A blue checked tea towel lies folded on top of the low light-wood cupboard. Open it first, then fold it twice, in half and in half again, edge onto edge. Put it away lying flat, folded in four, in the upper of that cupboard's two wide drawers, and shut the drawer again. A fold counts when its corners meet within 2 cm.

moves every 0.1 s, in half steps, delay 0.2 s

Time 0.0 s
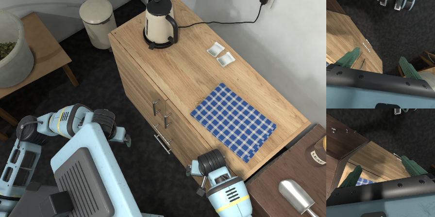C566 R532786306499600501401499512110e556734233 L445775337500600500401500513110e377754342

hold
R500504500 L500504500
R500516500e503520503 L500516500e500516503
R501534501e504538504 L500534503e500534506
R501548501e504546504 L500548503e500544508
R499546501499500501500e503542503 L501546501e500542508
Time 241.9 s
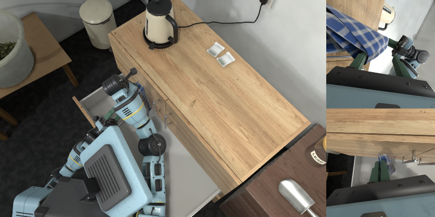C566 R459815421531584545582500443003e481809343 L440835399565449556458414471069e354897320

R503492500 L522520515510498493500
R500494500 L518514510509498495500
L510508505
L503504503501498499503
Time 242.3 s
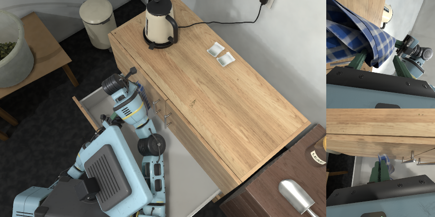C566 R459813421531584545582500443003e481808343 L445840402560441553454420462073e364898319

L499500501499500499503
L500500500
hold
hold
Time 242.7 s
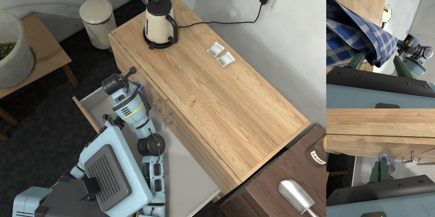C566 R459813421531584545582500443003e480807343 L446841403559438552454421459076e366898318

hold
hold
hold
hold
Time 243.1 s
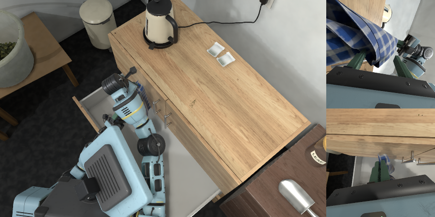C566 R459813421531584545582500443003e480807343 L446841403559439552453421460076e366898318

hold
hold
hold
hold
hold
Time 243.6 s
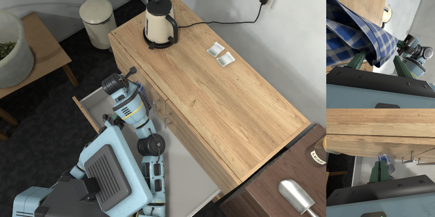C566 R459813421531584545582500443003e480807343 L446841403559439552453421460076e366898318

hold
hold
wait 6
L486514488498500504500
L471528478494500508503
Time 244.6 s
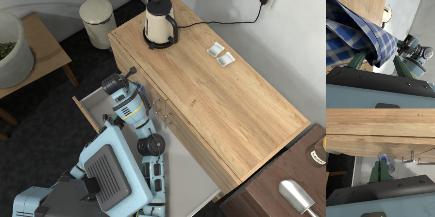C566 R459813421531584545582500443003e480807343 L446841403559439552453421460076e366898318

L461536470493500510500
L460534469491500511504
L467528473485500517500
L477518481482500522503
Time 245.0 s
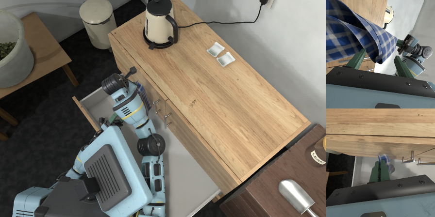C566 R459813421531584545582500443003e480807343 L441846399562443555457418463079e359901314

L483512485478500526500
L485508487476500528504
L488506487476500528500
L488506487475500526503
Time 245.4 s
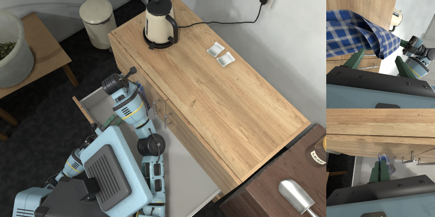C566 R459813421531584545582500443003e480808343 L435851394569462561472408474086e344900313

L486504488474500527500e452462540
L486504488476500528500
L490504490482502522500
L493502493488502514500
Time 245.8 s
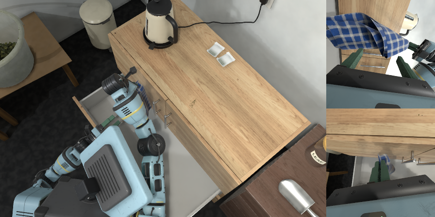C566 R459813421531584545582500443003e480808343 L432852392574489566492401493093e332893320

L496500496494500505500
L499500499499500501503
hold
hold
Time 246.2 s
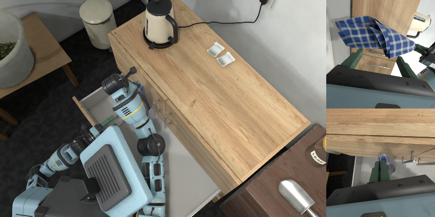C566 R459813421531584545582500443003e480807343 L431852390575504566503400502093e328888325

hold
hold
hold
hold
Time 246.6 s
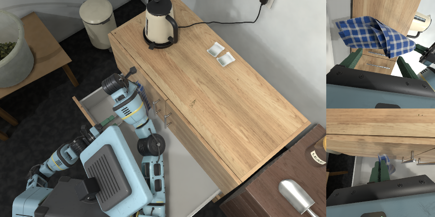C566 R459813421531584545582500443003e480808343 L431852390575504566503400502096e328887326

hold
hold
L504496499507496493500
L511492498516494485497
L514490498522492479500
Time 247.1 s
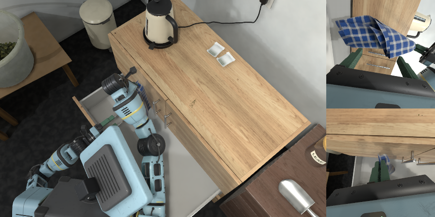C566 R459813421531584545582500443003e480808343 L431852390575504566503400502096e328887326

L514486495523490475500
L516486493525488474500
L514486495528488474500
L513488496528490474500
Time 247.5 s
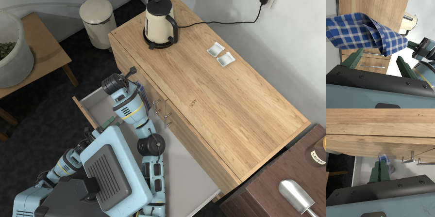C566 R459813421531584545582500443003e480808343 L434850389571483569489401487093e338897316

L514486498526490475497
L518486499525490477500
L520486498523490478500
L513490499515492486500
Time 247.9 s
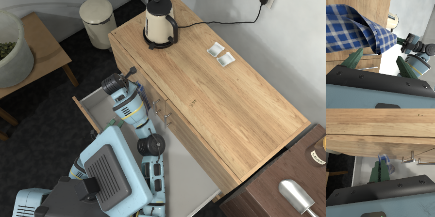C566 R459813421531584545582500443003e480807343 L437847388559456568472410466091e357906301

Le517500495
hold
hold
Le490500507
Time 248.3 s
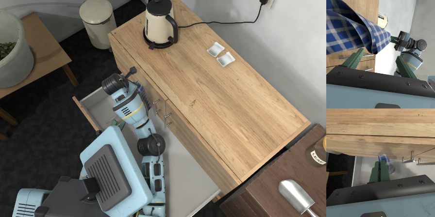C566 R459813421531584545582500443003e480808343 L439845388550443565465418455090e371906294

L503498500501500499500
L511492503512496492500
L521482508522490485497e545488513
L522478515522490485500e547484521
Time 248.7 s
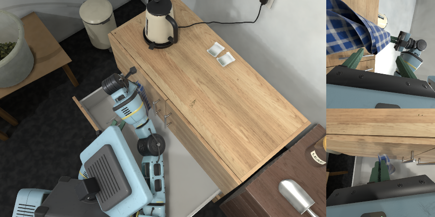C566 R459813421531584545582500443003e480808343 L439845388550443565465418455090e369906296

R500500500 L518478516514494489500
L517478515509496495500
L514478517506496497500
L512478519504496496500
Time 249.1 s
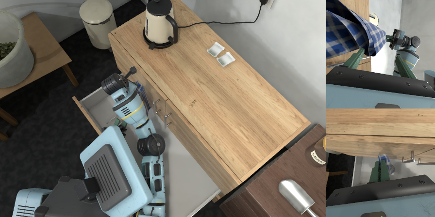C566 R459813421531584545582500443003e480808343 L444840391540430559460429442087e379903299

L511480514504498496497
L507486507
hold
hold
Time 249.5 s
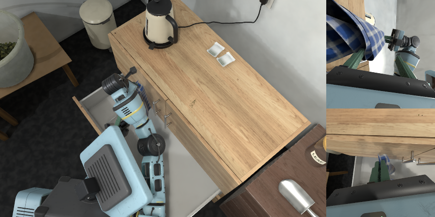C566 R459813421531584545582500443003e480808343 L446836394536426557460433438084e384900304

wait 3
R500500500 L496492501
R500500500501500501500 L490482501499498501497
R500502500 L487478501494500505500
R500506500 L483482499488504508492
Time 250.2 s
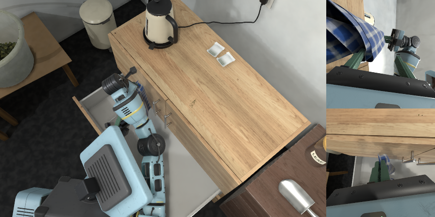C566 R459813421531584545582500443003e480808343 L446835395536426556460433438084e384900304

R500510500 L479482498483508511500
R500512500 L476480495478508515493
R500512500500498500500 L475478496477510516500
R500510500 L475478499477510516491
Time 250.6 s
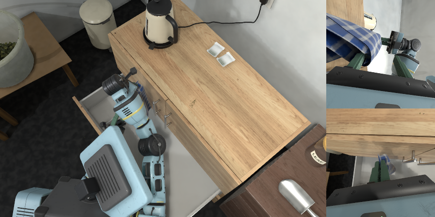C566 R459814421531584545582501443003e481809343 L443831395541431560462427443075e380901305

R500512500 L477480502477512519500
R500512500 L479482501477512519492
R500514500 L479480504475512520500e453480555
R503514500 L480480505475512520494e456472561
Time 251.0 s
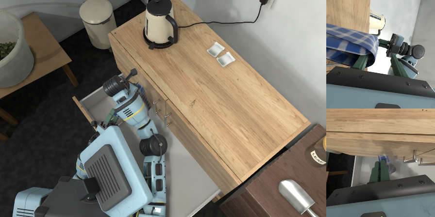C566 R459817421530584546583501444003e483811344 L438826394555451568470413462059e370901310

R500512500 L481484504480512519500e459470555
R500510500 L486488502484510515500e467472544
L493492501491504508500e481482526
Le493494510
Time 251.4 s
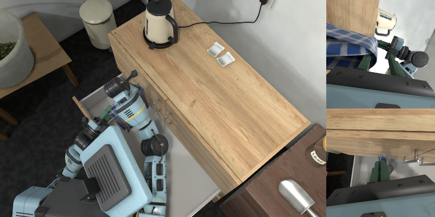C566 R459820421530584546583501444003e484814344 L433822395567472569481404480045e361896322

hold
hold
hold
hold
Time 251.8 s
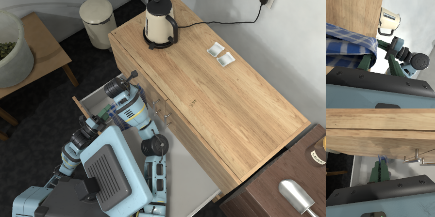C566 R459821421530584545583501444003e484814344 L432821395569477569484403484045e358894326

hold
hold
hold
hold
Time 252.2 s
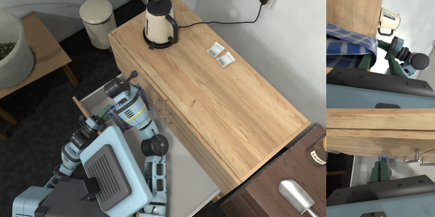C566 R459820421530584545583501444003e484814344 L432821395569477569484403484045e358894326

hold
hold
hold
hold
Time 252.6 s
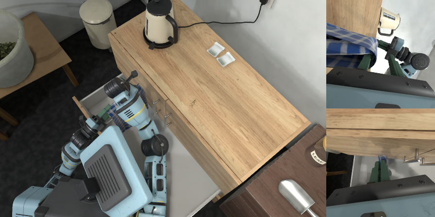C566 R459820421530584545583501444003e484814344 L432821395569477569484403484045e358894326

hold
hold
hold
hold
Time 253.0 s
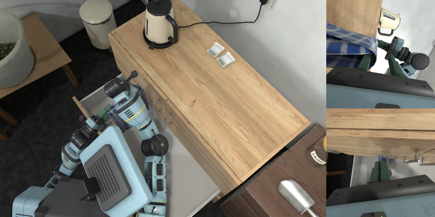C566 R459820421530584545583501444003e484814344 L432821395569477569484403484045e358894326

hold
hold
hold
hold
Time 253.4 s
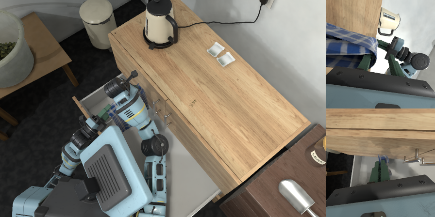C566 R459820421530584545583501444003e484814344 L432821395569477569484403484045e358894326

hold
hold
hold
hold
L500500500499502499500
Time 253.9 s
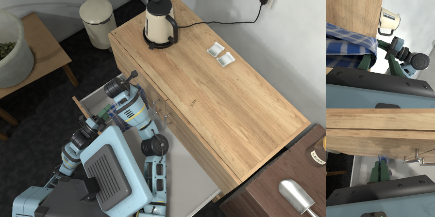C566 R459820421530584545583501444003e484814344 L432821395569477569484403484045e358894326

L499500501490504493500
L497502503483506485496
L497504503479506481500
L497504506475506479500
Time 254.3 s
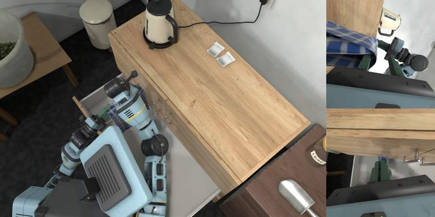C566 R459820421530584545583501444003e484814344 L432821395570477568481403487045e359894326

L497504506474508478500e533506485
L497504503474508478496
L497504503474508475500
L497504503475508477500
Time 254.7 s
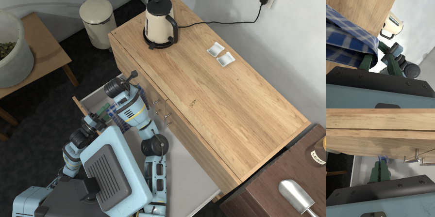C566 R459820421530584545583501444003e484814344 L431822396570479568465407508037e364895323

L498506504474508478500
L498504504474506478496
L500504503474506478500
L499506501475506477500
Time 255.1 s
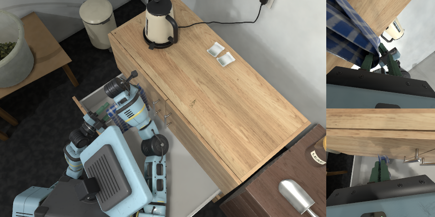C566 R459820421530584545583501444003e484814344 L431823397571481568450418528033e370896320

L499506501475506477500
L499506501472506476496e522500491
L500506503472506476500e507500499
L501506501475506477500e500502500
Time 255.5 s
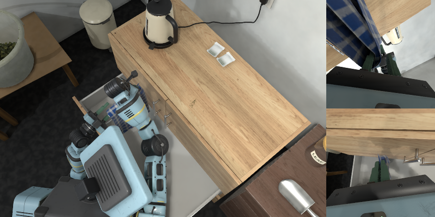C566 R459820421530584545583501444003e484814344 L431824398570482569439435545029e377896317

L501504501475506477500
L500506500475506479497e507500496
L499504501482504484500e494500500
L499502501488502490500
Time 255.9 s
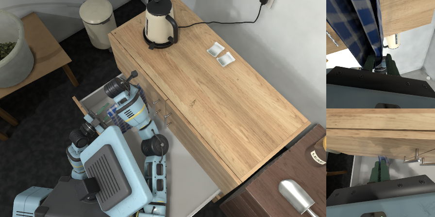C566 R459820421530584545583501444003e484814344 L431825398571483569432457559026e379897316

Le496500501
hold
hold
R500500500
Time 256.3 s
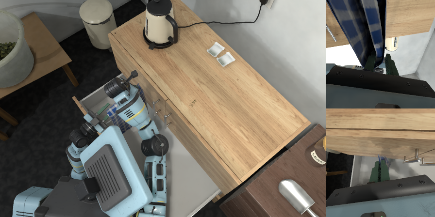C566 R459820421530584545583501444003e484814344 L431826398571484569430466563026e378896316

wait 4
L500502500493502493500e493502501
L500504500485504484500e491502503
L500506500478504479500
L501506501475504477500e509500495
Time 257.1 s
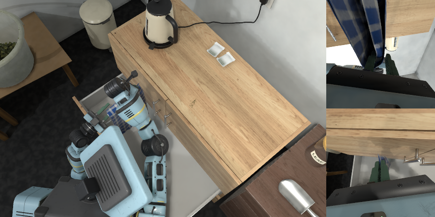C566 R459820421530584545583501444003e484814344 L431826398571484569430467564026e377897317

L500504503475504477500e497500500
L497506503474506478500e496500501
L500506500474506478500e507500496
L501504501475504477500e507500496
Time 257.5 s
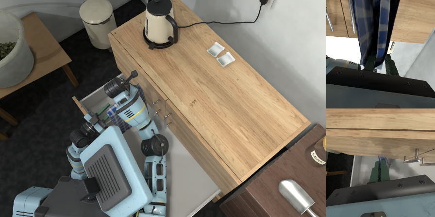C566 R459820421530584545583501444003e484814344 L431827398570485569429493570026e378897316

L500504503475504477500e500502500
L499506501475506477500e496502501
L499506501477504478500e493502501
L500504500478504479500e491500503
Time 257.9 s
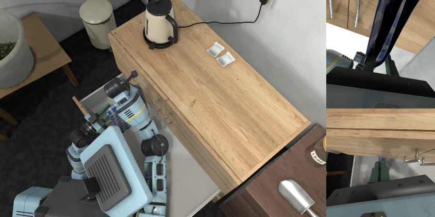C566 R459820421530584545583501444003e484814344 L431828399571486570433519572026e378897316

L500504500483504485500
L500502500489502491500
hold
hold
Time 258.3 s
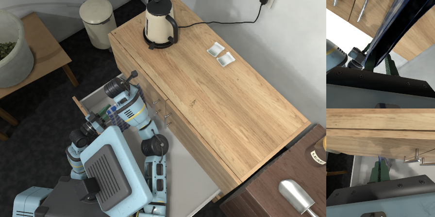C566 R459820421530584545583501444003e484814344 L431829399571487569439538570026e377897316

hold
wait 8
L500500500501500501503
L500498500510498507500
L500496500518496516500
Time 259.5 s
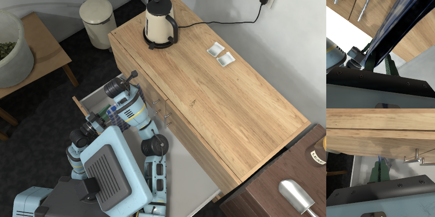C566 R459820421530584545583501444003e484814344 L431829399571488569440542568026e378897316

L500494500523496522500
L499492499528494524500
L499494499528494524500
R500500500499502499500 L500494500526494525500
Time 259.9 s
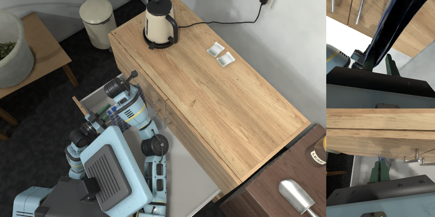C566 R459820421530584545583501444003e484814344 L431828399571486570434524571029e374897318

L500494500526494525503
L499494499528494524500
L499494499528494524500
L500494497527496526500
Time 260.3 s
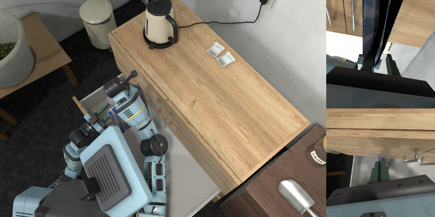C566 R459820421531584545582500443003e483814344 L430827399570485570429496570032e367897321

L500492497527496526500
L501492499528494524500
L501494499528494524503
L501496499528494524500
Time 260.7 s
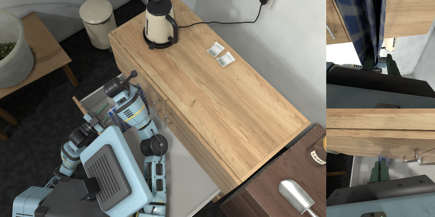C566 R459820421531584545582500443003e483814344 L430825398570483569430468563032e359895325

L501496499528494524500
R499500499 L503496497526494525500
R499498499 L503496497528492524500
L503496497529490522504
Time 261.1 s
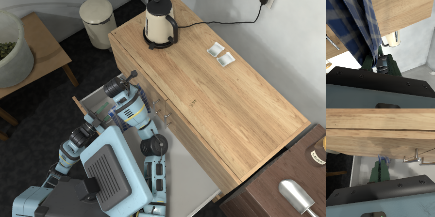C566 R459820421531584545582500443003e483814344 L431825398570481569435444551035e353892328

R500496500 L504496496528488521500
L504496496528486521500
R500496500 L504496496529486519500
L506496495529488519504
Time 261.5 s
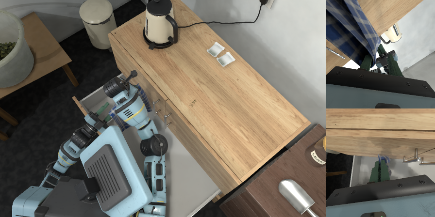C566 R459820421531584545582500443003e483814344 L432824397568478570442424531039e349891329

R500496500 L506498495528488521500
L506498495528486521500
R500496500 L507500493528486521500
L509500495529486519503
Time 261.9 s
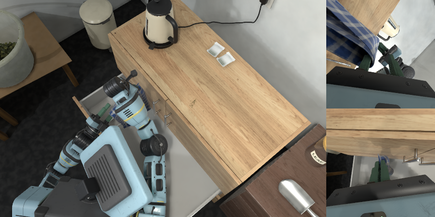C566 R459820421531584545582500443003e483813344 L433823396565473571451413511043e348891329

R500496500 L507502496529486519500
R500496500 L509504495528488518503
R500494500 L511506495526488514500
R500492500 L514506495527486508505
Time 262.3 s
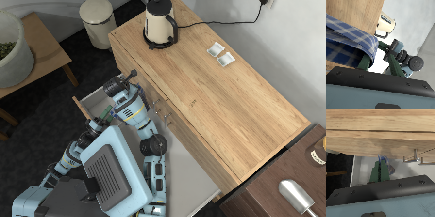C566 R459819421531584545582500443003e483813344 L434823395561466571467407484049e349891328

R499490499 L521512496526488495500
R499488499 L524520499526488484504
R500486500 L524524499525490482500
R500488500 L524526499520492484500
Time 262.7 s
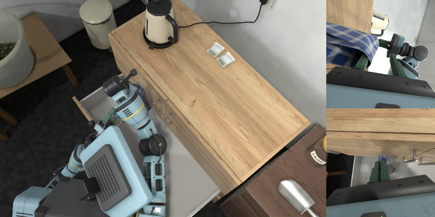C566 R459817421531584545582500443003e482811344 L438825394555452569471412463058e356897322

L514518500512494489500
R500498500
hold
hold
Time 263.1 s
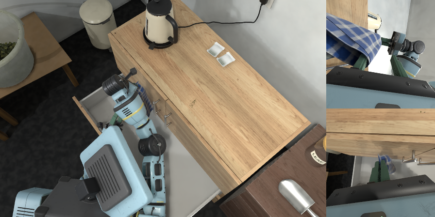C566 R459815421531584545582500443003e481809343 L442829394546439565465420451058e379902304

Le491500505
hold
hold
hold
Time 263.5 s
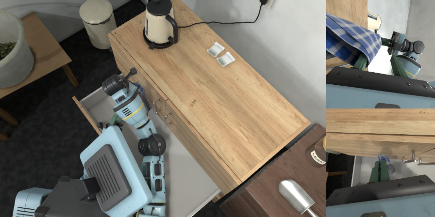C566 R459815421531584545582500443003e481809343 L442829394546439565465421450058e379902304

hold
R500498500 Le496500504
R500496500 L507506502506498497500e500498503
R499494499 L516514502512496492500e510496502
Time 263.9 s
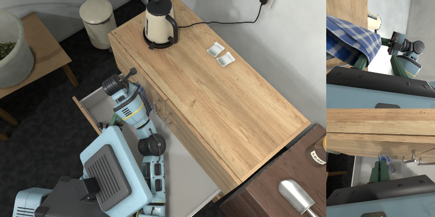C566 R459815421531584545582500443003e481809343 L442829394546439565465421450058e379902304

R500492500 L518520505513496491500e517494501
R500494500 L520520506514496492500e520492503
R500494500 L518516508514496492500e520490509
R500496500 L517516506512496492500e518490510
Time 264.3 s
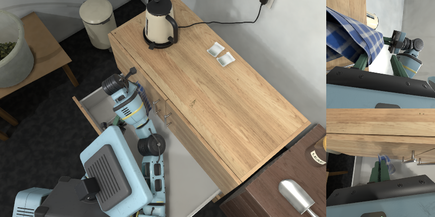C566 R459814421531584545582500443003e481808343 L445833395541432561462427443058e381901304

R500496500 L510510502
L504504499501500499500
L500500500
hold
